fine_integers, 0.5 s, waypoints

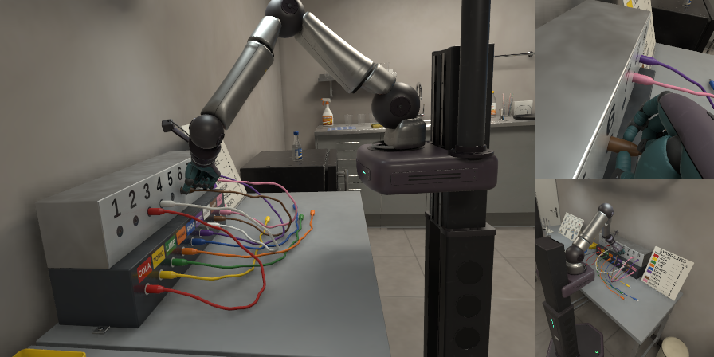R 609 14 167, 49 -8 -87, -16 -99 0, 3, tips 17 33 106, 18 60 108, 7 44 67, -10 42 59, -22 40 54. Base. Camera 319 1025 416, 7 -97 -21, -100 -6 -7
60925,1396,16678,29866,-2362,7935,314,1683,3340,10650,1812,5955,10778,672,4354,6739,-995,4183,5905,-2154,4014,5413,0,0,0

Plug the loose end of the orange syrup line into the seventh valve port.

60725,1421,16919,29859,-2363,7962,1486,1738,2559,10586,1750,6828,10732,671,4297,7376,-990,3997,6653,-2079,3862,5953,-9,1,-1
